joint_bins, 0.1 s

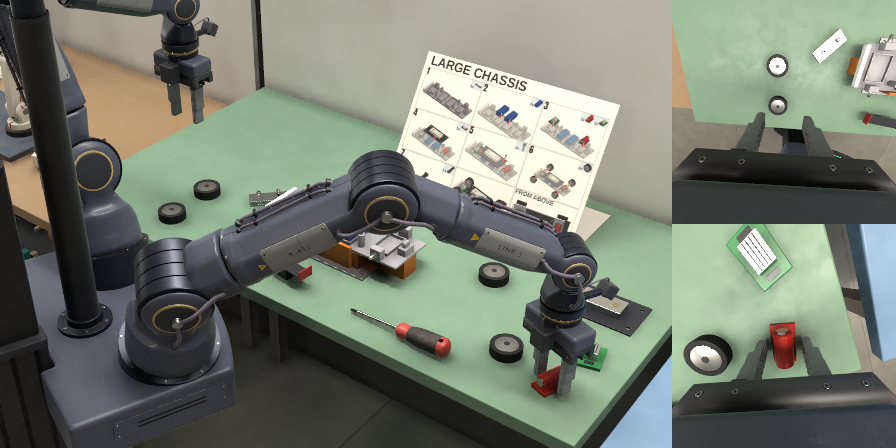R joints 19 54 -13 55 -9 63 -24, 575 -463 21, 0 0 -100, 3 -100 0, 45. L joints 1 -8 -9 115 -22 71 19, 310 329 218, 0 0 -100, 37 -93 0, 48. Torso joints 530. Base. Camera -327 -1349 1101, 42 73 -54, 86 -51 -1

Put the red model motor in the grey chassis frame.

128 128 128 128 128 128 128 11 128 128 128 128 128 128 128 112 128 128 128 128
